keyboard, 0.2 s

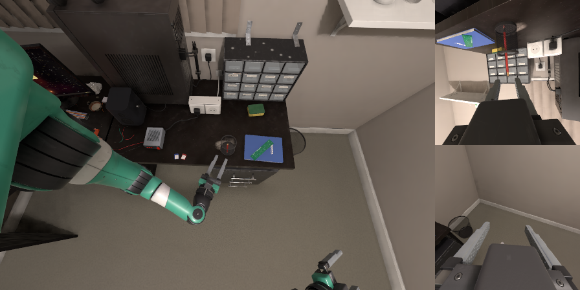R 375 576 -164, 81 54 22, 26 0 -97, 80. L 14 676 203, 38 24 89, -92 0 39, 32. Base. Head 75 68. Camera 857, 0 93 38, 100 0 0

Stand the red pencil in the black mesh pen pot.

L> a3 r4 s7
